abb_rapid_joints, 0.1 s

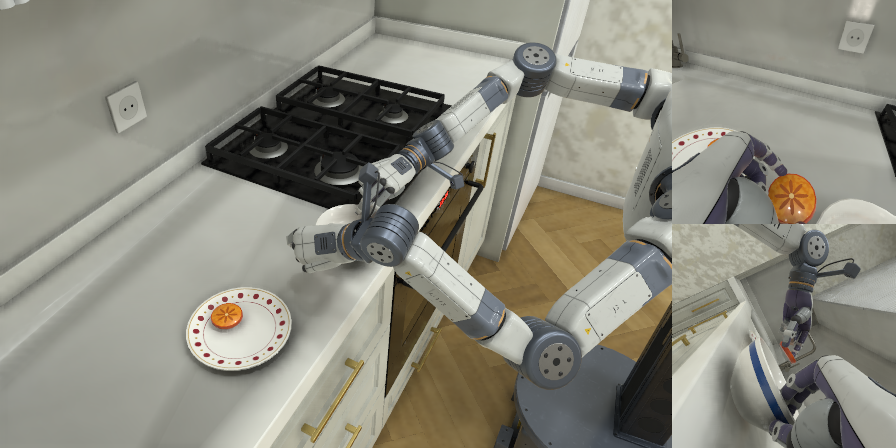R joints 97 -3 -109 66 -129 -1 -153, 635 274 51, 51 48 -71, -3 84 55, 3, tips 15 38 124, 24 54 124, 6 57 125, -10 43 56, -22 42 51. L joints 46 48 -2 82 58 -76 43, 664 452 101, 36 -58 -73, -86 -52 -1, 34, tips 15 -12 125, 15 -78 125, 7 -45 63, -10 -42 56, -22 -41 51. Torso joints 601. Base. Camera 317 1096 758, 33 -69 -64, -91 -42 -1
T_ROB_R: MoveAbsJ [96.9,-3.3,-109.0,65.5,-129.4,-0.9,-152.8], vmax, fine, tool0;
T_ROB_R: g_MoveTo 3.0;
T_ROB_R: Set_thumb [14.9,37.6,123.8];
T_ROB_R: Set_index [23.6,54.0,124.2];
T_ROB_R: Set_middle [6.1,57.2,124.8];
T_ROB_R: Set_ring [-10.2,43.2,56.4];
T_ROB_R: Set_little [-21.8,41.5,51.0];
T_ROB_L: MoveAbsJ [46.2,48.4,-1.6,82.2,58.4,-76.5,43.4], vmax, fine, tool0;
T_ROB_L: g_MoveTo 34.5;
T_ROB_L: Set_thumb [15.0,-12.0,124.7];
T_ROB_L: Set_index [15.5,-77.9,125.3];
T_ROB_L: Set_middle [6.6,-45.2,62.6];
T_ROB_L: Set_ring [-9.8,-42.4,56.1];
T_ROB_L: Set_little [-21.9,-41.4,51.3];
Set_torso [601.2];
Set_base [0.0,0.0,0.0];

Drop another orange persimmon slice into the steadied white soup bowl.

T_ROB_R: MoveAbsJ [96.8,-3.3,-108.9,65.4,-129.4,-0.9,-152.9], vmax, fine, tool0;
T_ROB_R: g_MoveTo 0.0;
T_ROB_R: Set_thumb [16.7,42.5,122.6];
T_ROB_R: Set_index [23.1,51.4,123.3];
T_ROB_R: Set_middle [5.9,54.1,123.5];
T_ROB_R: Set_ring [-10.3,43.2,56.5];
T_ROB_R: Set_little [-21.4,41.5,51.0];
T_ROB_L: MoveAbsJ [48.3,46.9,-6.6,87.7,59.1,-82.1,42.2], vmax, fine, tool0;
T_ROB_L: g_MoveTo 19.2;
T_ROB_L: Set_thumb [15.7,-23.9,123.6];
T_ROB_L: Set_index [16.4,-66.2,124.5];
T_ROB_L: Set_middle [6.6,-45.2,62.5];
T_ROB_L: Set_ring [-9.9,-42.2,56.2];
T_ROB_L: Set_little [-21.5,-41.1,51.7];
Set_base [0.1,0.0,0.0];
